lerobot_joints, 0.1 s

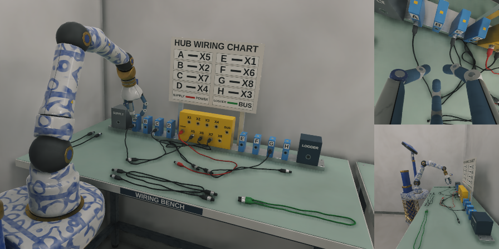R joints -26 21 -9 93 -2 48 110, 581 155 152, 33 2 -94, -2 -100 -3, 28, tips 0 -22 147, 19 11 147, -19 11 146. Torso joints 472. Base. Camera -415 -739 545, 80 51 -31, 55 -83 6
{"j1.pos": -26.0, "j2.pos": 20.7, "j3.pos": -9.3, "j4.pos": 92.8, "j5.pos": -1.7, "j6.pos": 48.1, "j7.pos": 110.1, "grip.pos": 20, "thumb_x.pos": 0.0, "thumb_y.pos": -22.1, "thumb_z.pos": 146.6, "index_x.pos": 18.9, "index_y.pos": 11.3, "index_z.pos": 146.7, "middle_x.pos": -19.2, "middle_y.pos": 10.9, "middle_z.pos": 146.3, "t1.pos": 471.6, "forward.pos": 0.0, "left.pos": 0.0, "turn_left.pos": 0.0}

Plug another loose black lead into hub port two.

{"j1.pos": -26.2, "j2.pos": 23.0, "j3.pos": -15.1, "j4.pos": 90.1, "j5.pos": -1.9, "j6.pos": 53.2, "j7.pos": 124.5, "grip.pos": 20, "thumb_x.pos": 0.0, "thumb_y.pos": -22.0, "thumb_z.pos": 146.6, "index_x.pos": 18.1, "index_y.pos": 12.1, "index_z.pos": 146.9, "middle_x.pos": -19.1, "middle_y.pos": 10.7, "middle_z.pos": 146.2, "t1.pos": 471.6, "forward.pos": 0.0, "left.pos": 0.0, "turn_left.pos": 0.0}
